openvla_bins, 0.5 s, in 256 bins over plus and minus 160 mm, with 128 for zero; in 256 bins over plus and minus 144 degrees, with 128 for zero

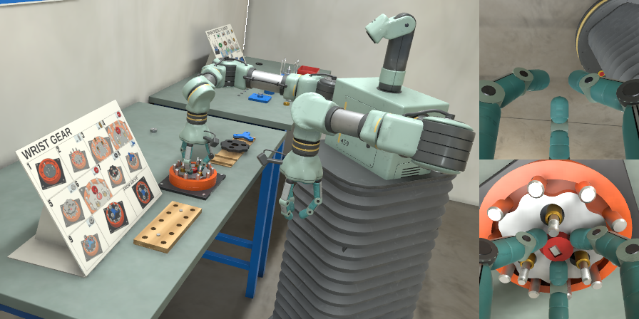R -143 25 1492, -11 92 39, -97 -1 -24, 26, tips 0 -21 146, 18 10 146, -19 10 146. L 126 119 1124, -11 91 39, -32 -40 86, 21, tips 0 18 146, 16 -9 147, -16 -9 147. Base. Camera 676, 11 -91 -39

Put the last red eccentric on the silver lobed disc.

129 123 126 128 128 128 62 128 124 128 130 129 128 125 130 128 128 128 128 128 128 128 37 128 128 128 128 128 128 128 128 128 128 128 128
